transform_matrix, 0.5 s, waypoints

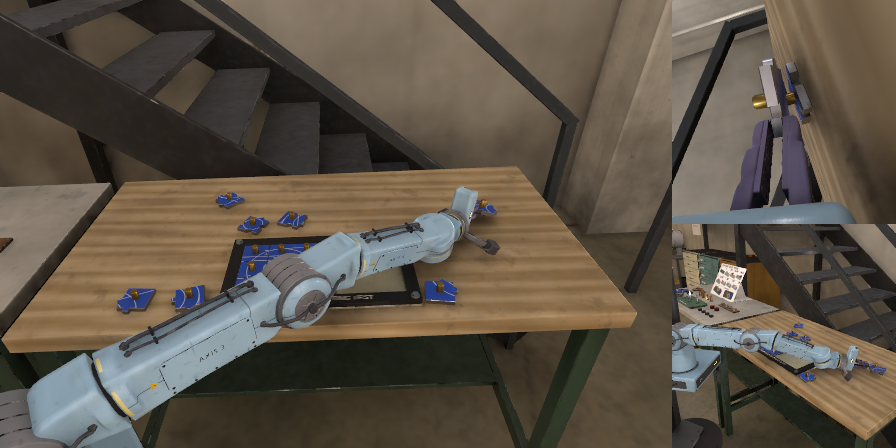R 974 -35 33, 97 14 -20, -20 1 -98, 9. Base. Camera 178 -485 594, 54 63 -56, 75 -66 -3
matrix: 0.140 -0.200 0.970 0.974 -0.990 0.005 0.144 -0.035 -0.034 -0.980 -0.197 0.033; gripper: 0.009
base: 0.000 0.000 0.000

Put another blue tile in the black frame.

matrix: 0.255 -0.189 0.948 0.968 -0.967 -0.017 0.256 -0.025 -0.032 -0.982 -0.187 0.034; gripper: 0.000
